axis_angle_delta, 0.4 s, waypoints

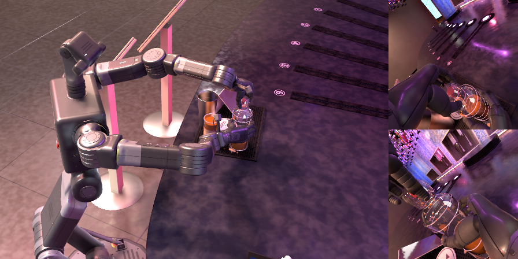R 638 -32 1117, 48 86 -19, 87 -49 1, 67, tips 16 6 124, 21 88 125, 4 88 125, -13 88 122, -28 86 109. L 637 -40 1221, 15 9 -98, -85 -49 -17, 39, tips 14 -19 124, 20 -73 125, 4 -74 125, -12 -67 122, -27 -69 109. Camera -56 -1394 2239, 27 75 -61, 95 -31 3

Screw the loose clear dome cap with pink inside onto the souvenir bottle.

right position: -0.1 0.0 0.1; rotation: 0.45 0.87 -0.21 0.1; gripper: 5.0; thumb: 0.3 4.6 -1.1; index: 0.0 -2.3 -0.2; middle: 0.0 -1.1 -0.2; ring: 0.1 -0.4 0.0; little: 0.0 -0.3 0.1
left position: -0.1 0.1 -0.3; rotation: -0.06 0.04 -1.00 5.6; gripper: 2.5; thumb: 0.3 -3.7 -1.2; index: 0.0 2.4 -0.7; middle: 0.1 1.6 -0.5; ring: 0.0 0.0 0.0; little: 0.0 0.0 0.0
